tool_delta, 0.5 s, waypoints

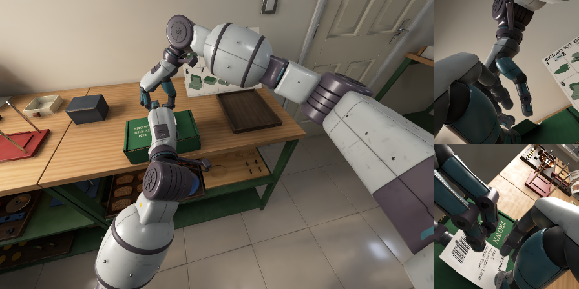R -199 354 506, -1 100 0, -95 -1 -30, 25, tips 21 35 153, 30 80 155, 6 80 154. L -170 349 433, -27 55 79, 19 84 -52, 34, tips 21 -30 154, 30 -84 155, 6 -85 154. Base. Camera 1324, 0 73 68, 100 0 0

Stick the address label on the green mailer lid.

R500500500500500500499t500500500i500500500m500500500 L499499500500500500501t500500499i500501500m500500500 B500500500
